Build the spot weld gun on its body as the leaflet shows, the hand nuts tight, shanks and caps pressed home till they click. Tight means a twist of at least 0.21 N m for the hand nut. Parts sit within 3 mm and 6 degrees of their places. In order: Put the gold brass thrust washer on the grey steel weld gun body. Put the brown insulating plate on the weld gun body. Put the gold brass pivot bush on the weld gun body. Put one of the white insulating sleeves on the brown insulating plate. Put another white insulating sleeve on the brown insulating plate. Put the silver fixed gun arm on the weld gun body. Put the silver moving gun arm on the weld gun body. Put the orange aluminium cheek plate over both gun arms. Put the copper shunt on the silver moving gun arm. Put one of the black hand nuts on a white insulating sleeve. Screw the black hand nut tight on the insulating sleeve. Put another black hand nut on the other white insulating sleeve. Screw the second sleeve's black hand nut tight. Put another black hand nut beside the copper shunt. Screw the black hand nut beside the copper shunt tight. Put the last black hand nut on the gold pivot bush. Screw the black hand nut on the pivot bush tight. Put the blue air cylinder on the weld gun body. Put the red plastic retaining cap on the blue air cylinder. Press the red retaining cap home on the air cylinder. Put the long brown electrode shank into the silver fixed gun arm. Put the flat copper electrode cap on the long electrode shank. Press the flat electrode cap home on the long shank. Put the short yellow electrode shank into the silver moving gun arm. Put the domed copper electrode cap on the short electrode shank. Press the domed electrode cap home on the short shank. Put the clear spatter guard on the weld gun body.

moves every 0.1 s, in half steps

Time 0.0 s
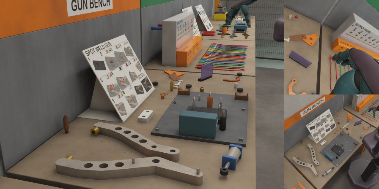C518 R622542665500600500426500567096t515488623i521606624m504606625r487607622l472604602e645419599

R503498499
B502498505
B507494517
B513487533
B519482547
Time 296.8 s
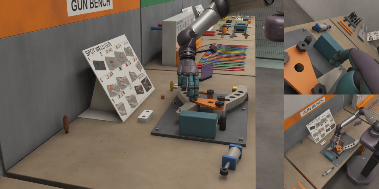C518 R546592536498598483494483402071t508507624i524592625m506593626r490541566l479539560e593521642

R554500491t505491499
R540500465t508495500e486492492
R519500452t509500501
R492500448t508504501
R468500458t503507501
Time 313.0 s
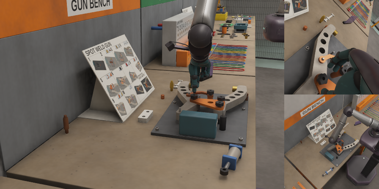C518 R550585541501600499517501599047t515516624i524578625m506578625r490540566l479539560e571462560

R514490408489462495500e512496457
R516500394489456495500
R519504384487452494500
R520506380486450496500
R518508379485450495500
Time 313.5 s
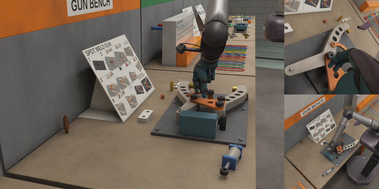C518 R553584520506600492488508599048t515516624i524579625m506578625r490540566l479539560e573463551

R520508380485450495500
R518508379485450494500
R518508379485450494500
R518508379485450494500
R518508379485450495500
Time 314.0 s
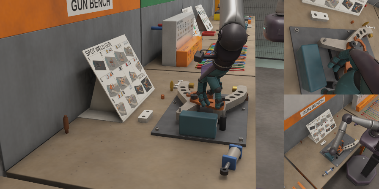C518 R556586495514598486456519588048t515516624i524579625m506578625r490540566l479539560e575468541

R518508379485450495500
R519508377485450495500e516534448
R518508379485450495500e518534449
R518508379485450495500
R518512385487452494500
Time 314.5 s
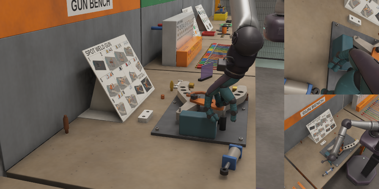C518 R560588470524596483430529565048t515516624i524579625m506578625r490540566l479539560e577475532

R515518397489458495500
R512532422490468498500
R509542449492480499500
R506536476
R504520491
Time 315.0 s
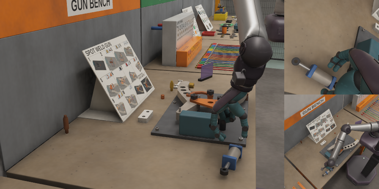C518 R562594456530594484419534547048t515516624i524579625m506578625r490540566l479539560e580484525

hold
hold
hold
R501518503500498500500
R500536504
R502544505
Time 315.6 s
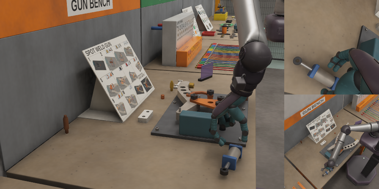C518 R562598455530594483418534546048t515516624i524579625m506578625r490540566l479539560e580487525

R503540503
R504536502
R504536502
R502538501
R502536501
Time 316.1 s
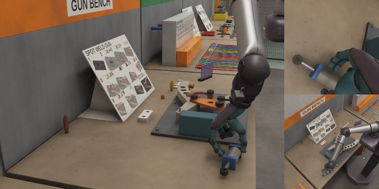C518 R562605455530594483418535546048t515516624i524579625m506578625r490540566l479539560e580493523

R502526501
hold
hold
hold
hold
R501500503t500505500i500495500m500496500
